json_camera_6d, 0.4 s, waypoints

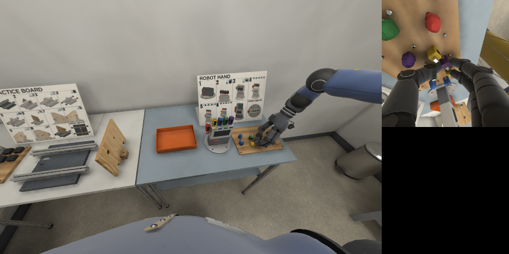R 373 73 695, -43 74 52, -13 52 -85, 16, tips 0 -18 177, 15 18 179, -15 22 178. Base. Camera 615, -1 -66 -75
{"arm": {"position": [0.373, 0.073, 0.695], "rotation": [0.896, 0.425, 0.128, -0.125, 0.518, -0.846], "gripper": 0.016, "thumb": [0.000, -0.018, 0.177], "index": [0.015, 0.018, 0.179], "middle": [-0.015, 0.022, 0.178]}, "base": [0.000, 0.000, 0.000]}

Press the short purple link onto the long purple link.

{"arm": {"position": [0.373, 0.074, 0.695], "rotation": [0.896, 0.425, 0.128, -0.125, 0.518, -0.846], "gripper": 0.000, "thumb": [0.000, -0.008, 0.173], "index": [0.015, 0.010, 0.175], "middle": [-0.015, 0.014, 0.176]}, "base": [0.000, 0.000, 0.000]}
